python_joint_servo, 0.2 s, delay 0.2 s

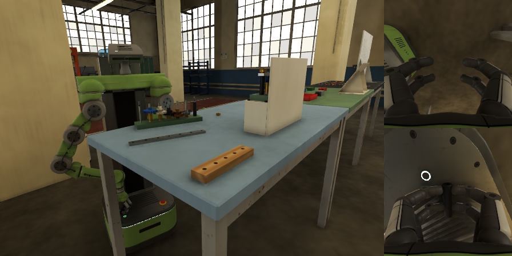R joints -83 -43 1 110 157 80 6, 88 -131 251, 0 0 -100, -59 -80 0, 12, tips 19 -15 130, 18 13 130, -18 14 130, -18 -14 130. L joints 101 -29 85 55 122 145 -87, 9 567 536, 0 0 -100, 31 95 0, 50, tips 18 33 132, 18 -33 132, -18 -32 132, -18 33 131. Torso joints 337. Base. Camera 1320 -308 1118, -83 48 -27, 51 86 -3
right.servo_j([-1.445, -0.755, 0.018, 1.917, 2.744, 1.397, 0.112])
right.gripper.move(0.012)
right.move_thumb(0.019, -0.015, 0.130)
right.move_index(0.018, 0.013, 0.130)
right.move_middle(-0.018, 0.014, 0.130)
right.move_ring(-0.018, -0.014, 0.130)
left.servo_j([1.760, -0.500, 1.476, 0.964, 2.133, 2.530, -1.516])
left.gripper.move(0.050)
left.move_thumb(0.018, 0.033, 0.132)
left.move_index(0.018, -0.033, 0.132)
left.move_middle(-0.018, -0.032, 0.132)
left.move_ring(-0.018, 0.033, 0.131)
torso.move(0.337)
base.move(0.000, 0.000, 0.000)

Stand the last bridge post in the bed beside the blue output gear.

right.servo_j([-1.444, -0.763, 0.023, 1.929, 2.740, 1.409, 0.107])
right.gripper.move(0.000)
right.move_thumb(0.019, -0.011, 0.128)
right.move_index(0.018, 0.006, 0.126)
right.move_middle(-0.018, 0.006, 0.126)
right.move_ring(-0.018, -0.007, 0.127)
left.move_middle(-0.018, -0.033, 0.132)
left.move_ring(-0.018, 0.033, 0.132)
